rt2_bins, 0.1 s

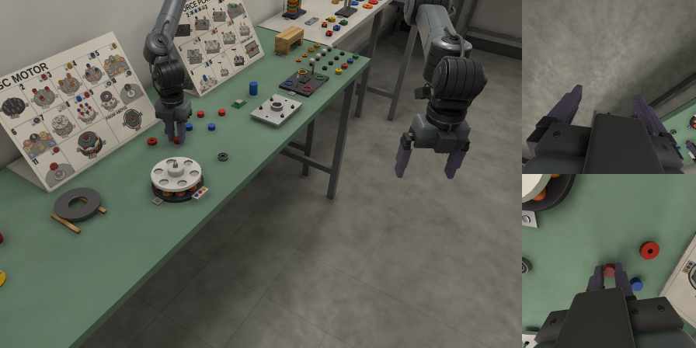R 190 -420 23, 0 0 -100, -22 -97 0, 23. L 570 169 228, 0 0 -100, 0 -100 0, 94. Base. Camera 1244 -185 788, -76 2 -65, 0 100 3

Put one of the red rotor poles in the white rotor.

0 128 128 134 128 128 128 207 128 128 128 128 128 128 0 128 128 128
